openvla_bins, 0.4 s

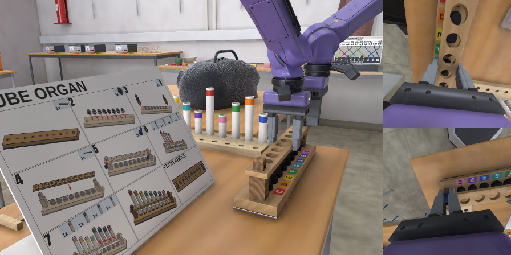R 331 -19 891, 2 96 27, -50 24 -83, 13. L 218 36 768, 2 96 27, -86 -12 49, 44. Base. Camera 330, -2 -96 -27

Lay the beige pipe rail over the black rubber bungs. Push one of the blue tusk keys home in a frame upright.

126 128 129 128 128 128 0 128 128 128 128 128 128 91 128 128 128
